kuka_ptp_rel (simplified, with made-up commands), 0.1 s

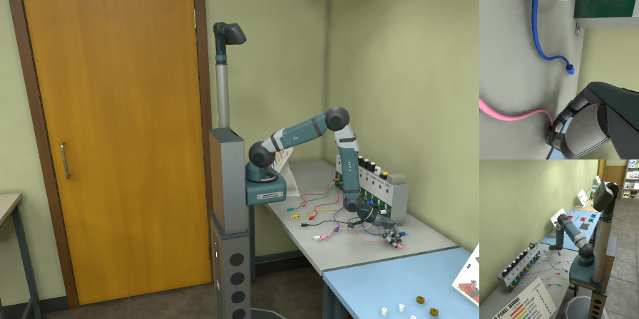R joints 33 55 118 -51 -63, 519 -321 12, 15 -74 -66, 97 23 -3, 0, tips 15 37 123, 16 57 124, 7 44 66. Torso joints 716. Base. Camera -425 -1480 812, 24 92 -30, 96 -26 -3

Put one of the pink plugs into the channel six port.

PTP_REL {A1 -0.01, A2 -0.87, A3 0.48, A4 0.38, A5 0.00}
